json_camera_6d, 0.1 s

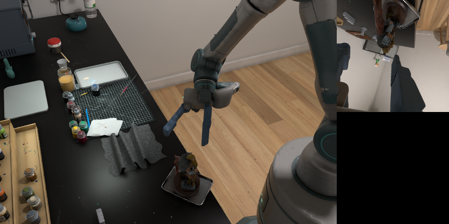R 91 77 824, -10 91 -40, 99 8 -6, 90. Camera 760, 0 -75 -66
{"arm": {"position": [0.091, 0.077, 0.824], "rotation": [0.018, 0.403, 0.915, 0.995, 0.083, -0.056], "gripper": 0.090}}

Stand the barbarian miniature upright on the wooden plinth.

{"arm": {"position": [0.091, 0.056, 0.820], "rotation": [0.016, 0.405, 0.914, 0.995, 0.083, -0.055], "gripper": 0.090}}
